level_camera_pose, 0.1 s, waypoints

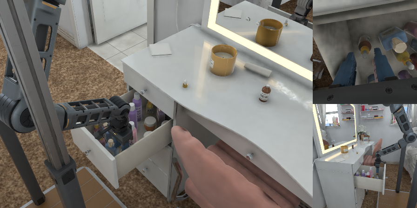R -123 991 779, 0 100 0, -69 0 72, 37. Camera 1097, 1 69 72, 100 -2 0
R469748445500600500431500572037

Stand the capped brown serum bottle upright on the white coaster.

R469750445501600500431500572037
